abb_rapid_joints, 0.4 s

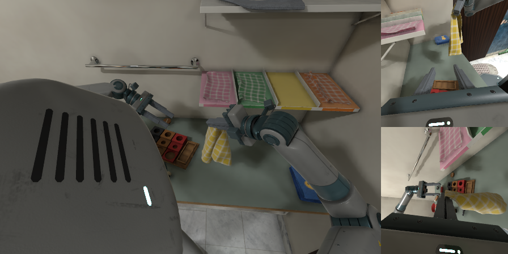R joints 64 21 -50 128 69 -71 93, 500 116 387, 20 83 -52, 12 -54 -83, 2. L joints 61 89 -71 115 140 -46 -70, 501 345 280, 30 -80 -51, -94 -35 1, 59. Torso joints 722. Base. Camera 83 -110 834, 56 44 -71, 59 -80 -3
T_ROB_R: MoveAbsJ [64.2,21.1,-50.1,128.0,68.6,-71.3,92.8], vmax, fine, tool0;
T_ROB_R: g_MoveTo 2.0;
T_ROB_L: MoveAbsJ [61.0,89.2,-70.6,115.0,140.3,-46.3,-70.1], vmax, fine, tool0;
T_ROB_L: g_MoveTo 59.5;
Set_torso [721.6];
Set_base [0.0,0.0,0.0];

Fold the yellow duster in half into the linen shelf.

T_ROB_R: MoveAbsJ [64.2,23.2,-48.6,124.9,74.5,-70.3,88.2], vmax, fine, tool0;
T_ROB_R: g_MoveTo 3.0;
T_ROB_L: MoveAbsJ [54.2,88.3,-74.7,111.3,152.4,-45.6,-91.0], vmax, fine, tool0;
T_ROB_L: g_MoveTo 59.3;
